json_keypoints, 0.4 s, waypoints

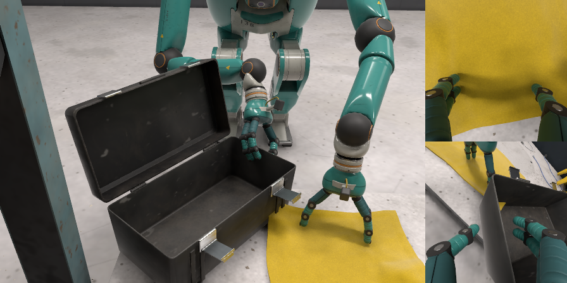R 604 7 283, 71 14 -69, 59 -66 47, 58, tips 0 -38 146, 12 37 146, -12 37 146. L 763 172 201, 23 -6 -97, -26 -97 0, 124, tips 0 71 146, 12 -70 147, -12 -70 147. Camera 1457 -48 846, -85 -7 -52, -8 100 -1
{"right": {"points": [518.8, -9.7, 366.0, 580.5, 32.9, 264.5, 626.6, -18.2, 301.0], "thumb": [0.0, -38.2, 145.8], "index": [11.5, 36.8, 146.4], "middle": [-11.5, 36.8, 146.4]}, "left": {"points": [735.5, 178.8, 317.5, 744.8, 102.6, 200.6, 781.9, 241.3, 201.3], "thumb": [0.0, 70.7, 145.7], "index": [11.5, -69.9, 146.6], "middle": [-11.5, -70.0, 146.6]}}

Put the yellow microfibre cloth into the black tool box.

{"right": {"points": [518.8, -9.6, 363.0, 591.0, 21.3, 269.8, 616.1, -6.4, 289.7], "thumb": [0.0, -18.0, 145.9], "index": [11.5, 17.9, 146.6], "middle": [-11.5, 17.9, 146.6]}, "left": {"points": [735.6, 178.2, 310.9, 749.1, 115.7, 194.5, 778.4, 225.6, 194.4], "thumb": [0.0, 47.9, 149.6], "index": [11.5, -51.8, 150.6], "middle": [-11.5, -52.2, 150.0]}}
